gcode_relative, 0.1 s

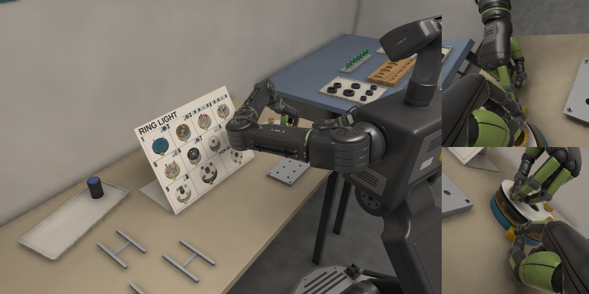R 414 -93 841, 27 19 -95, 77 55 33, 0, tips 33 78 94, 30 112 121, 5 40 64, -10 38 59, -22 38 55. L 462 6 904, 0 0 -100, 34 94 0, 0, tips 23 -52 119, 23 -55 125, 3 -52 123, -10 -43 56, -22 -41 51. Base. Camera -379 849 1614, 71 -44 -55, -54 -84 -2

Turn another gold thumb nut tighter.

T1 G91 G1 X0.5 Y0.1 Z-0.2
T2 G91 G1 X0.4 Y0.0 Z-0.2 A0.0 B0.0 C0.0 S0.5
T2 M100 (middle) -0.7 1.6 -0.6
